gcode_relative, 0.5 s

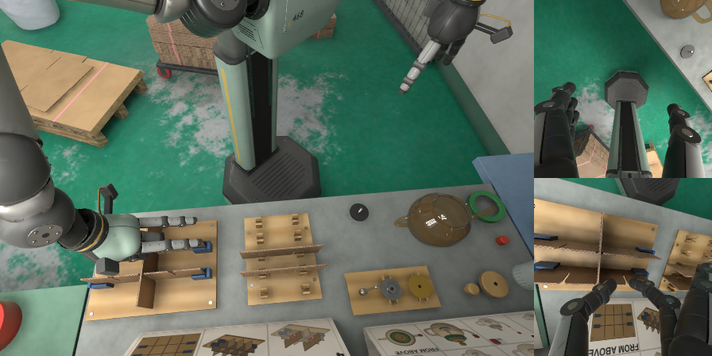R 261 -607 146, 9 18 -98, 43 88 20, 17, tips 0 -18 145, 23 101 131, 0 16 146, -23 100 132. L 405 67 270, 0 0 -100, 0 -100 0, 126, tips 0 76 145, 23 -74 147, 0 -74 147, -23 -74 147. Base. Camera 520 -529 673, -35 34 -87, 70 71 -1

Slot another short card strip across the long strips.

T1 G91 G1 X46.6 Y55.3 Z0.4 A-1.1 B-0.1 C17.5 S17.0
